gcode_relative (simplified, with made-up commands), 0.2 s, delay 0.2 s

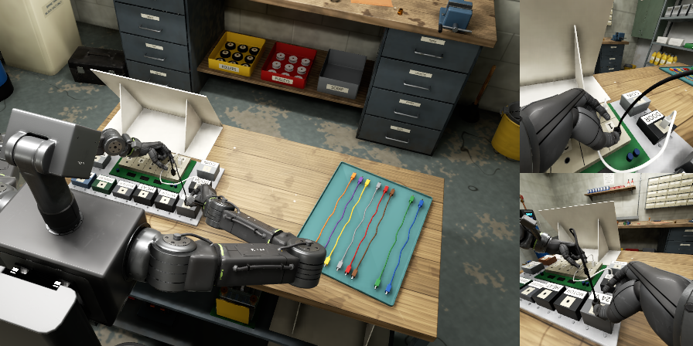R 452 -72 102, 4 71 -70, 100 1 7, 14, tips 13 21 104, 13 58 105, 5 37 62, -8 34 55, -18 33 50. L 583 66 77, -13 -68 -72, -99 14 4, 14, tips 13 -21 104, 13 -57 105, 6 -36 62, -9 -34 55, -18 -33 50. Base. Camera -353 -486 1214, 65 16 -74, 29 -96 5

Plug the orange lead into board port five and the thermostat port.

T1 G91 G1 X3.7 Y-10.0 Z26.3 A-2.2 B0.3 C-0.1 S13.4
T2 G91 G1 X1.3 Y7.1 Z23.7 A1.6 B-0.3 C0.7 S13.4
